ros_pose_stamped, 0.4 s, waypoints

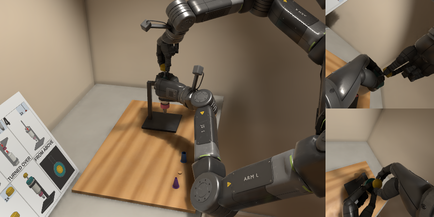R 585 -197 243, 0 1 -100, 65 -76 -1, 22, tips 13 27 124, 23 64 125, 7 64 125, -11 43 56, -22 42 51. L 585 -190 212, 47 -89 0, -89 -47 0, 0, tips 15 -37 124, 17 -53 125, 6 -45 63, -10 -43 56, -22 -41 51. Base. Camera 154 815 700, 35 -80 -49, -92 -40 -1
right_pose: {position: {x: 0.5853, y: -0.1974, z: 0.2432}, orientation: {x: -0.938, y: -0.348, z: -0.001, w: 0.006}}
right_gripper: {position: 0.0222}
right_thumb: {thumb_x: 0.0134, thumb_y: 0.0269, thumb_z: 0.1241}
right_index: {index_x: 0.0233, index_y: 0.0645, index_z: 0.1252}
right_middle: {middle_x: 0.0069, middle_y: 0.0636, middle_z: 0.1252}
right_ring: {ring_x: -0.0105, ring_y: 0.0433, ring_z: 0.0558}
right_little: {little_x: -0.0222, little_y: 0.0419, little_z: 0.0511}
left_pose: {position: {x: 0.5850, y: -0.1898, z: 0.2124}, orientation: {x: 0.606, y: -0.366, z: 0.605, w: 0.365}}
left_gripper: {position: 0.0000}
left_thumb: {thumb_x: 0.0153, thumb_y: -0.0368, thumb_z: 0.1239}
left_index: {index_x: 0.0166, index_y: -0.0531, index_z: 0.1254}
left_middle: {middle_x: 0.0062, middle_y: -0.0449, middle_z: 0.0630}
left_ring: {ring_x: -0.0102, ring_y: -0.0426, ring_z: 0.0561}
left_little: {little_x: -0.0219, little_y: -0.0415, little_z: 0.0513}
base: {forward: 0.0000, left: 0.0000, turn_left: 0.000}

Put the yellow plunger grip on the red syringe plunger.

right_pose: {position: {x: 0.5849, y: -0.1969, z: 0.2418}, orientation: {x: -0.980, y: -0.198, z: 0.001, w: 0.006}}
right_gripper: {position: 0.0070}
right_thumb: {thumb_x: 0.0184, thumb_y: 0.0558, thumb_z: 0.1141}
right_index: {index_x: 0.0207, index_y: 0.0468, index_z: 0.1187}
right_middle: {middle_x: 0.0064, middle_y: 0.0527, middle_z: 0.1211}
right_ring: {ring_x: -0.0103, ring_y: 0.0427, ring_z: 0.0560}
right_little: {little_x: -0.0218, little_y: 0.0419, little_z: 0.0512}
left_pose: {position: {x: 0.5852, y: -0.1898, z: 0.2122}, orientation: {x: 0.606, y: -0.366, z: 0.605, w: 0.365}}
left_gripper: {position: 0.0004}
left_thumb: {thumb_x: 0.0181, thumb_y: -0.0635, thumb_z: 0.1121}
left_index: {index_x: 0.0217, index_y: -0.0266, index_z: 0.1116}
left_middle: {middle_x: 0.0061, middle_y: -0.0448, middle_z: 0.0628}
left_ring: {ring_x: -0.0107, ring_y: -0.0421, ring_z: 0.0564}
left_little: {little_x: -0.0212, little_y: -0.0407, little_z: 0.0514}
base: {forward: -0.0001, left: -0.0002, turn_left: 0.000}
